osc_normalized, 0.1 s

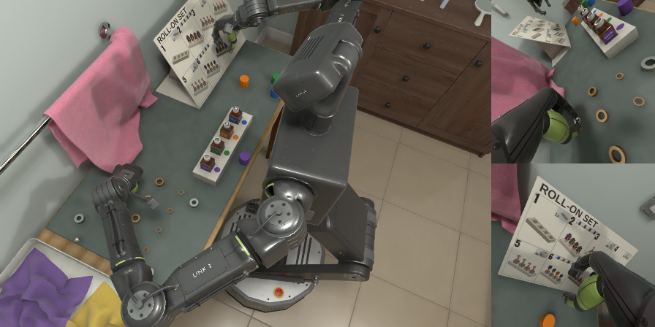R 352 -426 982, 0 1 -100, 91 -42 -1, 33, tips 15 23 124, 23 71 125, 6 71 125, -10 41 66, -21 39 60. L 483 121 856, 20 1 -98, -4 100 0, 4, tips 15 -32 124, 16 -58 125, 7 -44 64, -9 -41 57, -21 -41 52. Base. Camera 95 491 1836, 7 -49 -87, -97 -25 6

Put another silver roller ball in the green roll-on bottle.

[0.000, 0.000, 0.000, 0.000, 0.000, 0.000, 0.31, 0.000, 0.000, 0.000, 0.000, 0.000, 0.000, 0.000, 0.000, 0.000, 0.000, 0.000, 0.000, 0.000, 0.000, 0.000, -0.060, -0.075, 0.030, 0.001, 0.004, 0.048, 1.00, 0.000, 0.000, 0.000, 0.000, 0.000, 0.000, 0.000, 0.000, 0.000, 0.000, 0.000, 0.000, 0.000, 0.000, 0.000, 0.000, 0.000, 0.000]
